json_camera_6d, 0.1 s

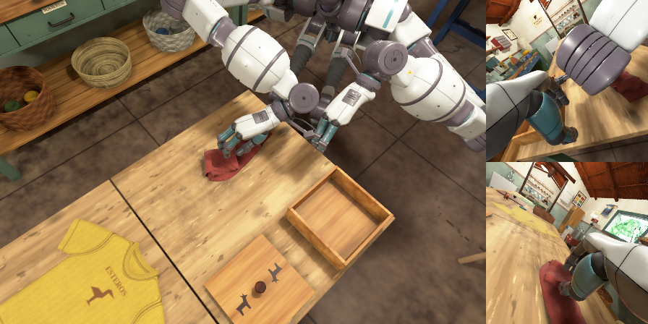R -27 -33 943, -46 56 69, -83 1 -56, 26, tips 21 35 153, 30 81 154, 6 82 155. L 235 -74 907, -16 61 78, 60 -57 57, 58, tips 21 -18 153, 28 -95 154, 5 -98 154. Camera 855, 4 -50 -87
{"right": {"position": [-0.027, -0.033, 0.943], "rotation": [0.317, 0.831, -0.458, -0.827, 0.006, -0.562], "gripper": 0.026, "thumb": [0.021, 0.035, 0.153], "index": [0.030, 0.081, 0.154], "middle": [0.006, 0.082, 0.155]}, "left": {"position": [0.235, -0.074, 0.907], "rotation": [-0.787, -0.554, 0.272, 0.595, -0.566, 0.571], "gripper": 0.058, "thumb": [0.021, -0.018, 0.153], "index": [0.028, -0.095, 0.154], "middle": [0.005, -0.098, 0.154]}}

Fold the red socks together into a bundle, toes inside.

{"right": {"position": [-0.004, -0.043, 0.939], "rotation": [0.366, 0.813, -0.453, -0.801, 0.028, -0.597], "gripper": 0.026, "thumb": [0.021, 0.035, 0.153], "index": [0.030, 0.081, 0.154], "middle": [0.006, 0.082, 0.154]}, "left": {"position": [0.231, -0.073, 0.909], "rotation": [-0.781, -0.556, 0.285, 0.608, -0.569, 0.554], "gripper": 0.060, "thumb": [0.021, -0.018, 0.153], "index": [0.031, -0.101, 0.154], "middle": [0.006, -0.098, 0.154]}}
